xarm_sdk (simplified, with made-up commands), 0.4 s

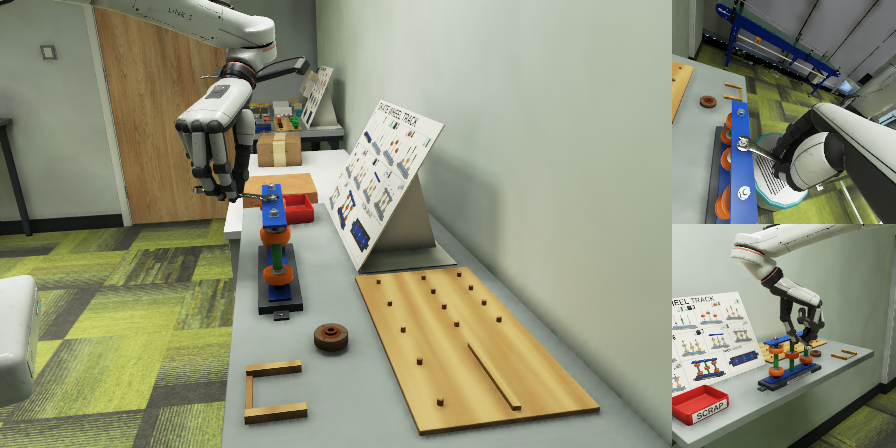R 523 14 961, -2 -9 -100, -80 -59 7, 8, tips 21 49 176, 34 78 178, 9 79 177, -14 61 79, -31 59 72. Base. Camera 313 -785 1192, 43 83 -35, 88 -47 -2
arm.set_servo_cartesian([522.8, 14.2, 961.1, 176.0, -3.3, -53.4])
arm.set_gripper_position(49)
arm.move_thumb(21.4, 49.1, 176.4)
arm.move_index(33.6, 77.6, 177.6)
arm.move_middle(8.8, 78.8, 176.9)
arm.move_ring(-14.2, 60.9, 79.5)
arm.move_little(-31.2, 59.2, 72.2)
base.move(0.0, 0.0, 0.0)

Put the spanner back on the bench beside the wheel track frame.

arm.set_servo_cartesian([527.7, 16.9, 961.2, 175.9, -3.3, -56.6])
arm.set_gripper_position(0)
arm.move_thumb(21.8, 69.3, 169.7)
arm.move_index(30.7, 65.3, 172.3)
arm.move_middle(8.1, 69.3, 172.5)
arm.move_ring(-14.4, 61.2, 79.0)
arm.move_little(-30.5, 58.7, 72.8)
base.move(0.2, 0.2, 0.0)
